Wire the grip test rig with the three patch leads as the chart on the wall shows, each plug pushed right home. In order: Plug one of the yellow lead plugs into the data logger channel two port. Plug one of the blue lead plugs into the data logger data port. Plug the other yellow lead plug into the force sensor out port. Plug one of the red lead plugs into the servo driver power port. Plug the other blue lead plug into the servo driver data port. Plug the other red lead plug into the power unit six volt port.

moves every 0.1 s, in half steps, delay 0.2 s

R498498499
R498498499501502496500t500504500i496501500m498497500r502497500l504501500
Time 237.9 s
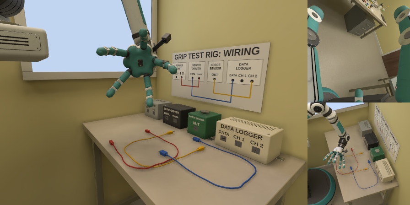C511 R491505350495529404400506507158t500410647i585472647m553573647r447573647l415472647e456394396

R498500499503502490500t500507500i493502500m496494500r504494500l507502500
R500500500507504483500t500510500i491503500m494492500r506492500l509503500
R502502501509506478500t500510500i491503500m494492500r506492500l509503500
R505502504513508473500t500509500i490503500m494492500r506492500l510503500
R506506506514510469500t500506500i490504500m494491500r506491500l510504500
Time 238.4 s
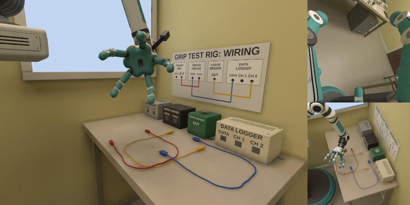C511 R492506350495534406402517511143t500421647i576475647m547564647r453564647l424475647e454392395

R508506509514510469500t500505500i490504500m494491500r506491500l510504500
R508508509514510469500t500505500i490504500m494491500r506491500l510504500
R508508509514512469500t500506500i490503500m493491500r507491500l510503500
R510508509514512469500t500507500i489503500m493491500r507491500l511503500
R512508510514512469500t500508500i489503500m493491500r507491500l511503500
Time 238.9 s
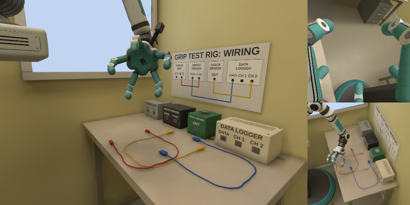C511 R494508353498547412412541524115t500431647i561481647m538551647r462551647l439481647e451388394

R510508509514514469500t500509500i489503500m493491500r507491500l511503500
R510510509515514471500t500509500i489504500m493491500r507491500l511504500
R509510511515514471500t500509500i489504500m493491500r507491500l511504500
R511510512515516471500t500509500i489504500m493490500r507490500l511504500
R511510512515516471500t500510500i489504500m493490500r507490500l511504500
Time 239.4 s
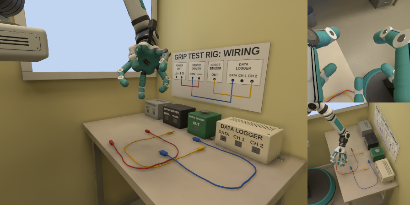C511 R497511356502558419430559541084t500444647i545486647m527538647r473538647l455486647e449386392

R512510510515518471500t500510500i494502500m497495500r503495500l506502500
R512510510515518471500t500511500i494502500m497495500r503495500l506502500
R513510511517518472500t500511499i495501499m498497499r502497499l505501499
R511512512517518474500t500506500
R511512512517520474500t500506500
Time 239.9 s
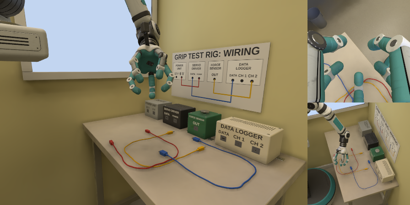C511 R501515360506569427455567559058t500460647i533489647m521528647r479528647l467489647e447384390

R513512512516520476500t500501500
R513512512516520476500t500506497i492503497m495493497r505493497l508503497
R511512512516522476500t500502499i500500501m499499500r501499500l500500501
R511512512518522476500t500505499i496502499m497497499r503497499l504502499
R513512512518522476500t500508498i491503496m494492497r506492497l509503496
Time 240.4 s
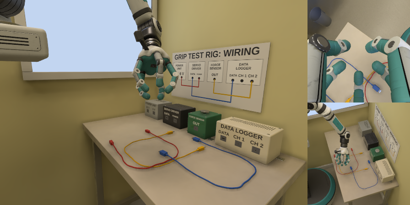C511 R504519364510577437483564575046t500467645i528491645m518524645r482524645l472491645e447384389

R513512512517522478500t500513496i484505492m490487493r510487493l516505492
R513512512517522478500t500497502i505498502m503504502r497504502l495498502
R511512512517524478500
R511512512517524478500
R513512512517524480500i506498502l494498502
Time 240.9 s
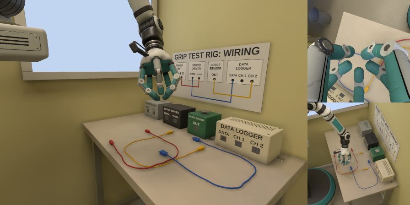C511 R508523368514584448512551585040t500470646i526492645m516522645r484522645l474492645e447383388

R513512512519524481500t500499500
R513514512519526481500
R513514512518526483500
R512514514518526483500
R512512514520526483500
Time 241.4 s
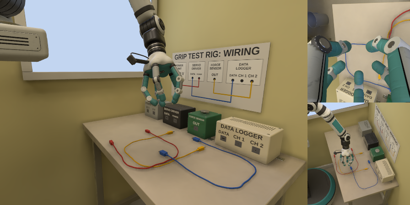C511 R512527372518589458540532586049t500467647i531490647m519526647r481526647l469490647e449384387

R513512512520526483500
R513512512520526483500
R513514512519526485500
R513514512519526487500
R513514512519528487500
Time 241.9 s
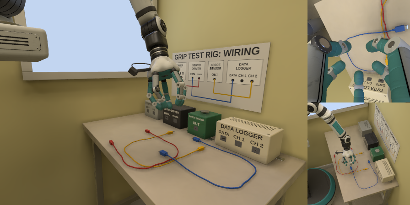C511 R516531376522593470563510577050t500467647i531490647m519526647r481526647l469490647e450386385

R512514514521528488500
R512514514521528488500
R513514512521528488500
R511514512521528488500
R513514512520528490500
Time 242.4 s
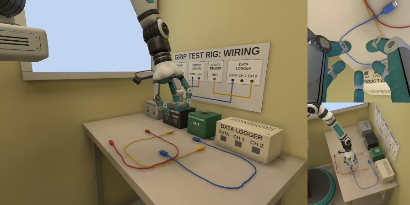C511 R520535381526595480581490558050t500467647i531490647m519526647r481526647l469490647e453388384

R513514512520528490500
R513514512520526490500
R507510511517520493500
hold
hold
